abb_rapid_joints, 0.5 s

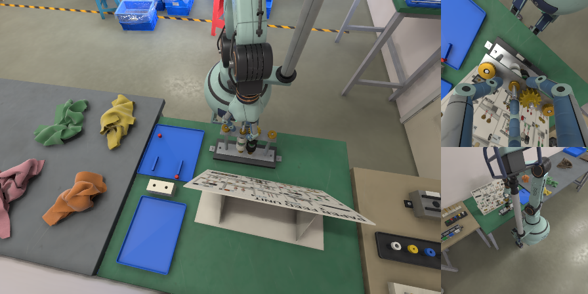R joints -14 -15 133 -3 51 -81, 258 64 938, 0 0 -100, -13 99 0, 46, tips 0 -31 146, 27 16 146, -27 16 146. Torso joints 155. Base. Camera 626 71 1484, -47 -11 -88, -18 98 -3
MoveAbsJ [-14.0,-15.2,133.2,-3.3,51.2,-81.4], vmax, fine, tool0;
g_MoveTo 46.4;
Set_thumb [0.0,-31.1,146.4];
Set_index [27.2,15.7,146.4];
Set_middle [-26.9,15.7,146.3];
Set_torso [155.0];
Set_base [0.0,0.0,0.0];

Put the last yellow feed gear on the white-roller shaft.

MoveAbsJ [-12.5,-17.9,130.1,-2.7,57.0,-83.2], vmax, fine, tool0;
g_MoveTo 46.7;
Set_thumb [0.0,-31.2,146.3];
Set_index [27.5,15.7,146.4];
Set_middle [-27.0,15.5,146.3];
Set_base [0.1,-0.1,0.0];
